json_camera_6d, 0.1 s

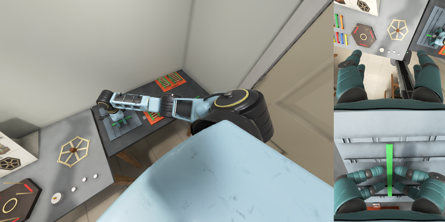R -282 67 702, -1 55 84, -53 -71 46, 18, tips 19 -17 109, 19 17 109, -19 16 109, -19 -17 109. L -520 74 252, 0 55 83, 69 -61 40, 112, tips 19 66 131, 19 -66 131, -19 -66 131, -19 66 131. Base. Head -47 57. Camera 1432, 0 -55 -84
{"right": {"position": [-0.282, 0.067, 0.702], "rotation": [-0.851, 0.437, -0.292, -0.525, -0.714, 0.463], "gripper": 0.018, "thumb": [0.019, -0.017, 0.109], "index": [0.019, 0.017, 0.109], "middle": [-0.019, 0.016, 0.109], "ring": [-0.019, -0.017, 0.109]}, "left": {"position": [-0.520, 0.074, 0.252], "rotation": [-0.727, -0.573, 0.377, 0.686, -0.607, 0.401], "gripper": 0.112, "thumb": [0.019, 0.066, 0.131], "index": [0.019, -0.066, 0.131], "middle": [-0.019, -0.066, 0.131], "ring": [-0.019, 0.066, 0.131]}, "base": [0.000, 0.000, 0.000], "head": [-0.814, 0.987]}

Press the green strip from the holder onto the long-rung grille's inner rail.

{"right": {"position": [-0.282, 0.067, 0.703], "rotation": [-0.851, 0.437, -0.292, -0.525, -0.714, 0.463], "gripper": 0.020, "thumb": [0.019, -0.018, 0.109], "index": [0.019, 0.018, 0.109], "middle": [-0.019, 0.018, 0.109], "ring": [-0.019, -0.018, 0.109]}, "left": {"position": [-0.520, 0.074, 0.252], "rotation": [-0.728, -0.573, 0.378, 0.686, -0.607, 0.401], "gripper": 0.112, "thumb": [0.019, 0.066, 0.131], "index": [0.019, -0.066, 0.131], "middle": [-0.019, -0.066, 0.131], "ring": [-0.019, 0.066, 0.131]}, "base": [0.000, 0.000, 0.000], "head": [-0.813, 0.987]}
